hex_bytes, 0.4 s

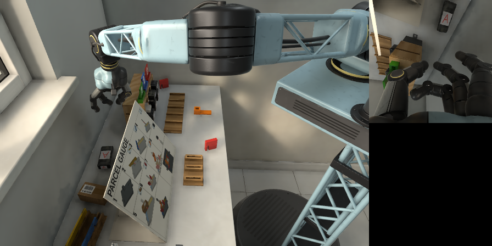R -282 597 802, -14 97 18, -96 -9 -25, 10, tips 0 -17 176, 30 67 179, 0 17 178, -30 -25 119. Base. Camera 840, 0 67 74, 100 0 0

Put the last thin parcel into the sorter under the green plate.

9378E79C17ED7F78CAEFE800800800800800800800800800800800800800800800
